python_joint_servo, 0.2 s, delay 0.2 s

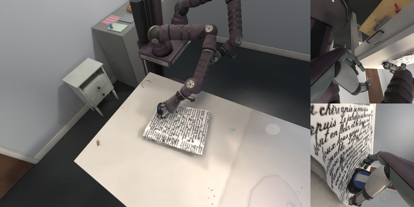R joints -21 88 -80 107 11 33 36, 321 -582 925, -75 -15 -64, 20 -98 0, 94, tips 15 -12 140, 23 97 141, 6 96 141, -9 32 70, -22 32 62. L joints -8 56 13 95 44 61 72, 430 -183 1013, -31 -92 24, 42 9 90, 16, tips 15 -19 139, 15 -65 141, 6 -35 80, -9 -32 70, -22 -32 62. Torso joints 596. Camera 664 -994 1754, -40 42 -81, 83 54 -13
right.servo_j([-0.371, 1.543, -1.392, 1.871, 0.195, 0.577, 0.629])
right.gripper.move(0.094)
right.move_thumb(0.015, -0.012, 0.140)
right.move_index(0.023, 0.097, 0.141)
right.move_middle(0.006, 0.096, 0.141)
right.move_ring(-0.009, 0.032, 0.070)
right.move_little(-0.022, 0.032, 0.062)
left.servo_j([-0.144, 0.985, 0.231, 1.652, 0.762, 1.062, 1.256])
left.gripper.move(0.016)
left.move_thumb(0.015, -0.019, 0.139)
left.move_index(0.015, -0.065, 0.141)
left.move_middle(0.006, -0.035, 0.080)
left.move_ring(-0.009, -0.032, 0.070)
left.move_little(-0.022, -0.032, 0.062)
torso.move(0.596)

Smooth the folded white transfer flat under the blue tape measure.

right.servo_j([-0.404, 1.517, -1.415, 1.822, 0.170, 0.664, 0.630])
right.move_thumb(0.015, -0.013, 0.140)
right.move_ring(-0.008, 0.032, 0.069)
left.move_thumb(0.014, -0.020, 0.140)
left.move_little(-0.022, -0.033, 0.062)
